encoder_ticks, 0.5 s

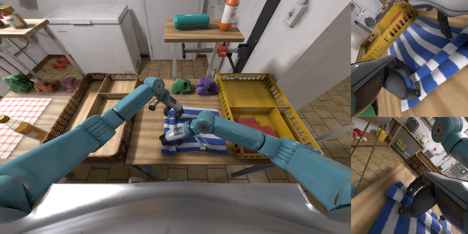R joints 40 29 -69 106 62 -52 -29, 331 18 24, 0 13 -99, 0 99 13, 54, tips 15 12 124, 21 81 125, 4 81 125. L joints 51 7 -50 66 58 -76 -52, 496 20 25, 0 16 -99, 0 99 16, 50, tips 15 -14 125, 21 -79 126, 4 -80 126. Torso joints 338. Base. Head 0 57. Camera 127 0 580, 54 0 -84, 0 -100 0
2506,2374,1259,3257,2756,1457,1712,54,15,12,124,21,81,125,4,81,125,2631,2130,1479,2794,2711,1182,1459,50,15,-14,125,21,-79,126,4,-80,126,338,0,0,2048,2049,2700

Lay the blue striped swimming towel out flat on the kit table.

2522,2350,1244,3248,2714,1410,1755,44,15,20,124,21,76,125,4,78,125,2607,2142,1506,2790,2747,1214,1411,40,15,-23,123,21,-74,125,4,-76,125,338,0,0,2048,2049,2700
